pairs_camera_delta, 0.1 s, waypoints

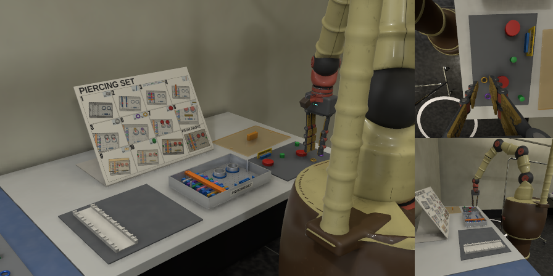R 350 29 1430, -2 93 38, -68 -29 68, 28. Base. Camera 605, 2 -93 -37

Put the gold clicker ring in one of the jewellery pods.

position x=+0 y=+11 z=+5 rotation rx=-0.2 ry=+0.5 rz=-0.1 | base forward=+1 left=+0 turn_left=+0.0
